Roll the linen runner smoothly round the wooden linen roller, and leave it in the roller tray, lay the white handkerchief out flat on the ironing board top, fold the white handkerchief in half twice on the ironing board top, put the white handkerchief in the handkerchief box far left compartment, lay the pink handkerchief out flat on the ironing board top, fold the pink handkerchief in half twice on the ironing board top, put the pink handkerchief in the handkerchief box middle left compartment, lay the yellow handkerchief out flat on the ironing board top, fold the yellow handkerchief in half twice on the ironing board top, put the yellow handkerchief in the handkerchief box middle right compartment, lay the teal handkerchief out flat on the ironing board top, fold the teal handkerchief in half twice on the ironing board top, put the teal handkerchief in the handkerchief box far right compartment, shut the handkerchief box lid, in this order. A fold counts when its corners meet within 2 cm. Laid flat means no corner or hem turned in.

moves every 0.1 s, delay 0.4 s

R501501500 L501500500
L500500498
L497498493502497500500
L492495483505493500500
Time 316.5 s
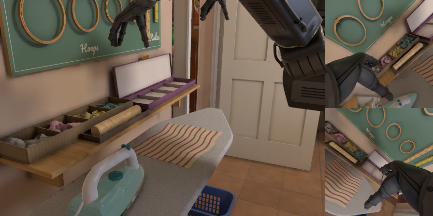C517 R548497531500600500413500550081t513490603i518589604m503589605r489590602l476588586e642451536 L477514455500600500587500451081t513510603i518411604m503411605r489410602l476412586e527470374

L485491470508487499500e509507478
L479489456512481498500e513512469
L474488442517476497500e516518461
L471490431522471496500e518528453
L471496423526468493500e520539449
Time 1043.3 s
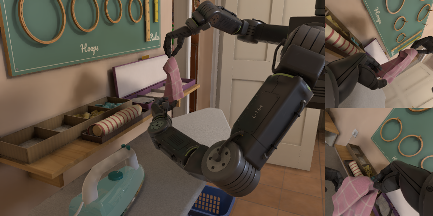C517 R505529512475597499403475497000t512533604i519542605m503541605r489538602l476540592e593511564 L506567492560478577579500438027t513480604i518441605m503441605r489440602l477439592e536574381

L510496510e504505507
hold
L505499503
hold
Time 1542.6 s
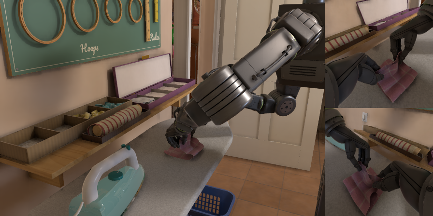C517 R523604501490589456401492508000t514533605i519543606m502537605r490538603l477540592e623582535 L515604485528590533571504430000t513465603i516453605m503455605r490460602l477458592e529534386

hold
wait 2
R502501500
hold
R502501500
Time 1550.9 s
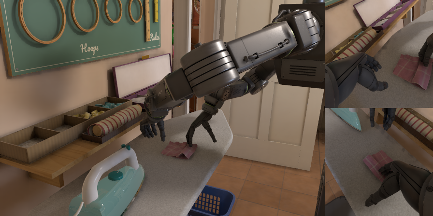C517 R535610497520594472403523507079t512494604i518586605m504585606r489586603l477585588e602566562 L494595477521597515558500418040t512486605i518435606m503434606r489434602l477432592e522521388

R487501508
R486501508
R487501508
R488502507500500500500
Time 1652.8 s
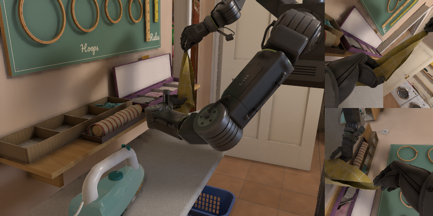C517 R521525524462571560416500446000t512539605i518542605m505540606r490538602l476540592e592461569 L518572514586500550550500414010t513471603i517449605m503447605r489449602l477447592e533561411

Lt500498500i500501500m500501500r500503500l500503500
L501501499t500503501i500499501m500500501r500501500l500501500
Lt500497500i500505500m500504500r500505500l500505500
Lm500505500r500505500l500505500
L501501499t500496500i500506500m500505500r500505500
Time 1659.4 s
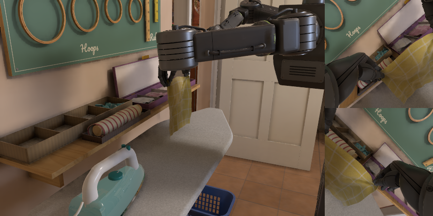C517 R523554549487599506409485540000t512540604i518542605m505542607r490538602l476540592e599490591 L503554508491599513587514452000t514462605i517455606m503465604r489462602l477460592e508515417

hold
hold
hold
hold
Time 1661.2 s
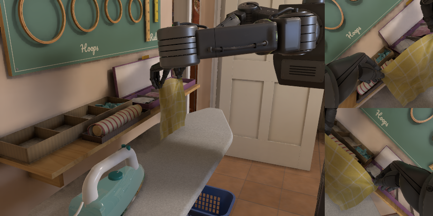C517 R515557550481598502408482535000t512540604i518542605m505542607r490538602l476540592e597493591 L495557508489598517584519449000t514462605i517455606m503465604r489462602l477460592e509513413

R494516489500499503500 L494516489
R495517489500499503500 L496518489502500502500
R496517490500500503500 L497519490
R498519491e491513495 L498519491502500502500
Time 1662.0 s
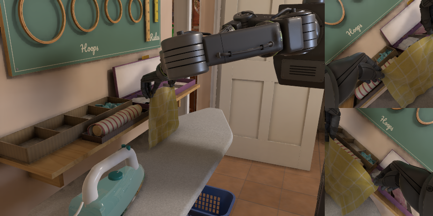C517 R508566546472596497408474529000t512540604i518542605m505542607r490538602l476540592e593503590 L487565504485596524580526446000t514462605i517455606m503465604r489462602l477460592e512518405

R509519491 L508520491
R512519490501500502500 L512521490
R514519490e499514498 L515521489501500501500
R515520489 L517521489
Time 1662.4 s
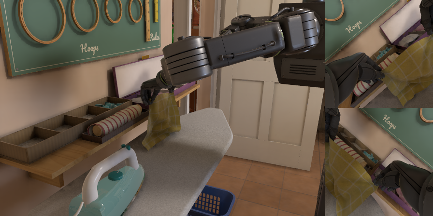C517 R507572543470595497408472529000t512540604i518542605m505542607r490538602l476540592e591508588 L487571502483595525580528447000t514462605i517455606m504465604r489462602l477460592e513520404

R516519490500500501500 L517520489501500501500
R516519490500500501500 L516519490501500501500
R516519491500500502500 L516519491501500502500
R516520491 L516519492
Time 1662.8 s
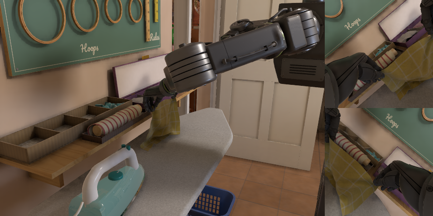C517 R510577540469595498409470529000t512540604i518542605m505542607r490538602l476540592e591513588 L489577499482595525580530447000t514462605i517455606m504465604r489462602l477460592e515524402

R516520492501501503500e501517498 L516520492501500502500
R517521492 L516521491502500502500
R517521492501500503500 L516521490502500502500
R518521491 L517519490502500502500
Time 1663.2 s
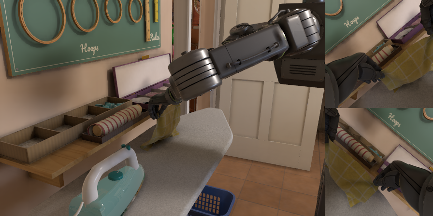C517 R515583537467595498409469529000t512540604i518542605m505542607r490538602l476540592e591517587 L494583496481594526579531447000t514462605i517455606m504465604r489462602l477460592e517527399

R518520491501500503500 L518519491502500502500
R518520491 L518519492
R517519491501501503500 L517520492501500502500
R517519491 L516520491501500502500
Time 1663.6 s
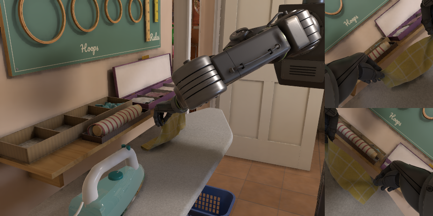C517 R519589535465594499410467529000t512540604i518542605m505542607r490538602l476540592e591523587 L499589493479594528579533448000t514462605i517455606m504465604r489462602l477460592e519531397

R516519491501500503500 L516519491502500503500e506510499
R517519491501500503500e512526496 L517519491502499503500e506509499
R516518491501500503500e517530496 L518518492502499503500
R516518491500500503500e521533495 L519518492502499503500
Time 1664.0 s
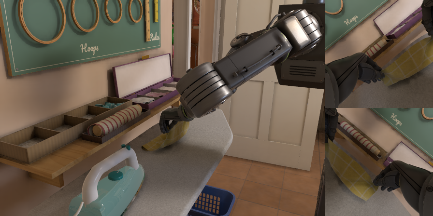C517 R524595532463593500411464529000t512540604i518542605m505542607r490538602l476540592e593529586 L504594491477593529578536449000t514462605i517455606m504465604r489462602l477460592e521535396

R517517491501500504500e522533495 L519517492
R518517491e523532494 L518517492502500503500
R518517492501501504500e524531494 L518517492502500502500
R516515492e524528493 L517516492502500503500
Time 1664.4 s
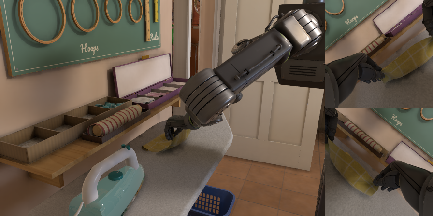C517 R529600530460592501412462529000t512540604i518542605m505542607r490538602l476540592e595536584 L508600488474592531577539450000t514462605i517455606m504465604r489462602l477460592e523538396

R512511495e518521495 L513512494
R508507497500500502500e511512497 L509507497
Re505505499 L504503499
hold
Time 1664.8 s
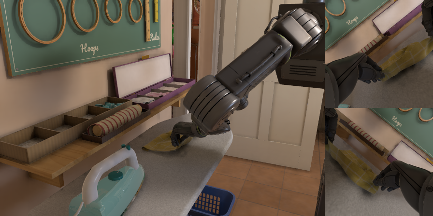C517 R534605527457590502414459529000t512540604i518542605m505542607r490538602l476540592e602546583 L513605486471590532576542451000t514462605i517455606m504465604r489462602l477460592e525541395

hold
hold
B499500500
B490500500
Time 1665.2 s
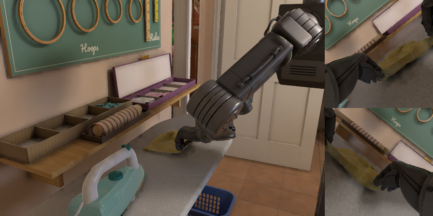C517 R536608526455589502415457529000t512540604i518541605m505542607r490538602l476540592e607551582 L516608484470589533575544451000t514462605i517455606m504465604r489462602l477460592e527543395

B475499500
B460499500
B454498499
B456498499
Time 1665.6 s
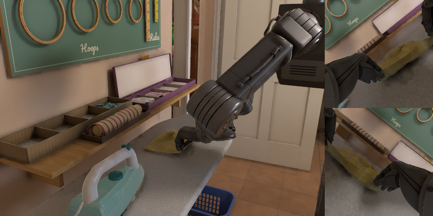C517 R537608526455589502415456529000t512540604i518541605m505542607r490538602l476540592e607551581 L517608484470589533576544451000t514462605i517455606m504465604r489462602l477460592e527543395

B468499500
B484500500
hold
hold
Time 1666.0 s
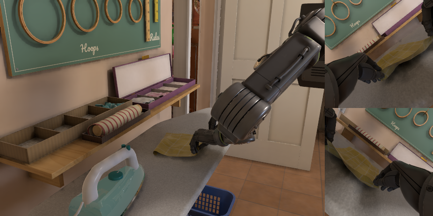C517 R552608518455589502415456529000t512540604i518541605m505542607r490538602l476540592e619551575 L532608476470589534575544451000t514462605i517455606m504465604r489462602l477460592e539543388

hold
hold
hold
hold
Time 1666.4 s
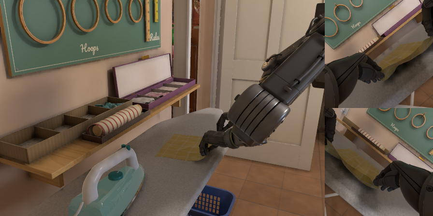C517 R556608516455589502415456529000t512540604i518541605m505542607r490538602l476540592e627551571 L536608474470589533575544451000t514462605i517455606m504465604r489462602l477460592e546543385

hold
hold
hold
hold
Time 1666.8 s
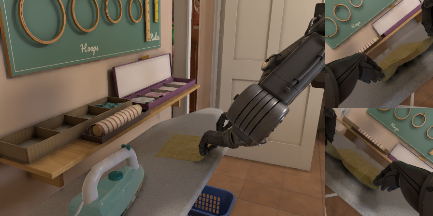C517 R556608515455589502415456529000t512540604i518541605m505542607r490538602l476540592e627551571 L536608474470589534575544451000t514462605i517455606m504465604r489462602l477460592e546543385

hold
hold
hold
hold
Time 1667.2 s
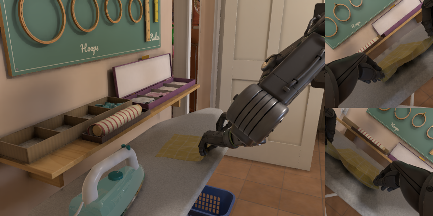C517 R556608515455589502415456529000t512540604i518541605m505542607r490538602l476540592e627551571 L536608474470589534575544451000t514462605i517455606m504465604r489462602l477460592e546543385

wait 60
R501501500 L501501499
R503505500 L503505497
R504510500e507508497 L505509494
R505514499e510511496 L507512492
R505514499e512512495 L508512492
R504512499501499500500e511511495 L507511493500499500500
R503509500e510509496 L506509494t501477490i499517493
R503507500t502514494i499491496m499494496r499503500l500502500e508507498 L505506496t500484493i500512495m500499500r500498500l499498500
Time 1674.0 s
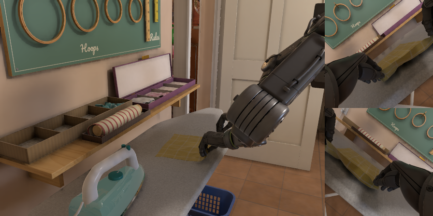C517 R557609515455589502415456529000t512540604i518541605m505542607r490538602l476540592e627552571 L537609473470589534575544451000t514462605i517455606m504465604r489462602l477460592e547544385

R503504499t501505498i500496499m499497498r500504500l500503500 L504503497t499493497i500508497m500496501r500497500l500497500
Rt501491500i500508501m499506499r500509500l500508500 Lt498505499i500496500m500488501r500492500l500492500
Rt501486500i500512500m499511499r500511500l500509500 L502501499t497511499i499490500m500486501r500491500l500490500
Rt501484499i500512499m499511498r500510500l500508500 L502501500t497512499i498491499m500484501
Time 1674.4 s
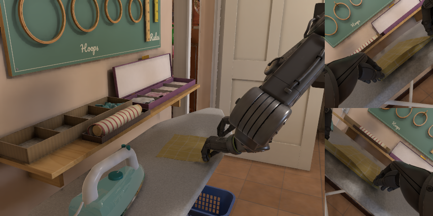C517 R558613515455589502415456529000t512540604i518541605m505542607r490538602l476540592e631555569 L539612471470589533576544451000t514462605i517455606m504465604r489462602l477460592e548545384

Rt500488500i499508499l500506500 Lt498509500i499495499r500493500l500494500
Rt500496500i500501500m500501500l500504500 Lt500503500i500500499m500497500l500496500
Rt499498501i500501501m500502501r500504500l500506500 Lt500502500i500499500m500498500r500494500l500494500
hold
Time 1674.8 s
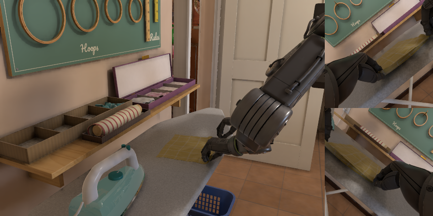C517 R558614515455589502415456528000t513535604i518547606m504547606r490546602l476547592e632556569 L539613471470589533576544452000t514467605i518452606m503455604r489455602l477453592e548545384

R502501499t500499500r500503500 L502501499t500502500i500497500r500496500
R505500498i500501500 L504501498i500498500r500498500
R508500497t500499500m501501500r500502500l500501500e508505499 L508501496t500502500m500499500r500498500l500499500
R511500496r500501500e513507498 L511500494t500501500i500499500r500499500
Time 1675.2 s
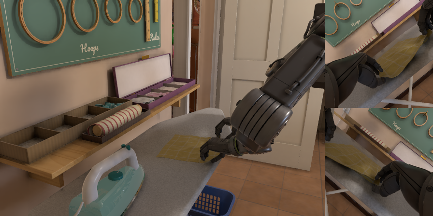C517 R558614515455589502415456528017t513525604i518554605m503553605r490552602l476554592e632556569 L540613471470589533576544452015t512475604i518447605m503446605r489448602l477446592e548545384

R513501495t500498500i500501500m500501500r500501500l501502500e515509497 L514500493t500501500i500499500m500498500r500499500l500498500
R512500496m500501500r500501500e515508497 L514500493t500501500m500499500l500499500
R511501496t500499500l500501500e514508497 L513500495
R508498497e513506498 L509499497
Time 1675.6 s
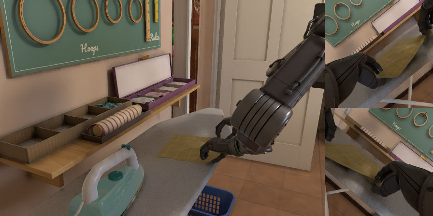C517 R559613515455589502415456528019t513524604i518555606m503555605r490556602l476557592e632557569 L540613470470589533576544452019t512477604i517445605m503445605r489444602l477443592e549546384

R505496498e511505498 L505496499
R503493499e510504499 L502493500
R502490500e509502500 L500490500
R502492500e507502500
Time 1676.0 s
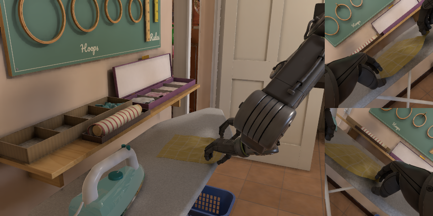C517 R563613513455589502415456528022t512522604i518556606m504556605r490557602l477559592e638560568 L545613468470589533576544452022t512478604i518444605m503443605r489443602l477441592e550546382

hold
hold
L501500500
hold
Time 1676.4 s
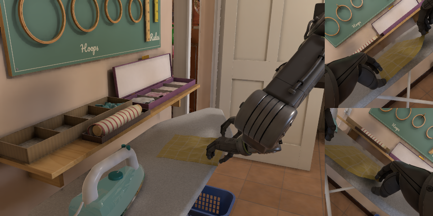C517 R564611513455589502415456528022t512522604i518556606m504557606r490557602l477559592e640560568 L545611468470589533576544452022t512478604i518444605m503443605r489443602l477441592e550545382

hold
hold
hold
R500501500
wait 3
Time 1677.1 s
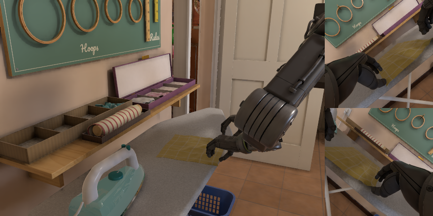C517 R564610513455589502415456528022t512522604i518556606m504557606r490557602l477559592e641561568 L545609468470589533576544452022t512478604i518444605m503443605r489443602l477441592e550545381

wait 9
R500501499500500499500t500496500i500505500m500505500r500504500l500504500 L502502500499500500500t500505500i500495500m500496500r500495500l500495500
R500502498501500498500t500498500i500503500m500502500r500502500l500502500e502504497 L504503501498500499500t500503500i500497500m500497500r500497500l500497500
R501504498t500493500i500507500m500507500r500507500l500507500 L506504502497500499500t500508500i500492500m500492500r500492500l500492500
R501505497501500497500t500498500i500501500m500501500r500501500l500501500 L507505503497500499500t500502500i500498500m500498500r500498500l500498500
R501506498501500497500t500494500i500506500m500506500r500506500l500506500 L507506503497500499500t500507500i500493500m500493500r500493500l500494500
R500507498501500497500t500499500i500501500m500501500r500501500l500501500 L506507503497500499500t501502500i500498500m500498500r500498500l500498500
R501508498501500497500t500494500i500506500m500506500r500506500l500506500 L505508502497501499500t501507500i500493500m500493500r500493500l500494500
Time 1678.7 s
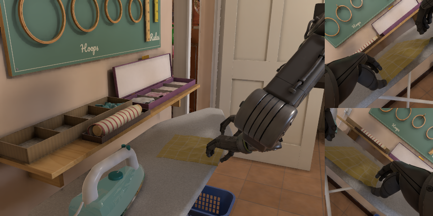C517 R563610513456590503414457528028t512519604i518559606m504559606r489560602l477561592e641561568 L546610468470590532576543451028t512481604i518440605m503440605r489440602l477438592e550545382

R501509497501500497500t500499500i500501500m500501500r500501500l500501500 L504509502496501499500t500502500i500498500m500498500r500499500l500498500
R502509498501500497500t500494500i500506500m500506500r500506500l501505500 L503510501t500507500i500494500m500494500r500494500l500494500
R502510499501500497500t501490500i500510500m500510500r500510500l500509499 L502510501497500499500t500511500i500490500m500490500r500490500l500491498
R501510499501500498500t501487500i500512500m500512500r500512500l500511498 L501510500i500490500m500490500r500490500l500491498
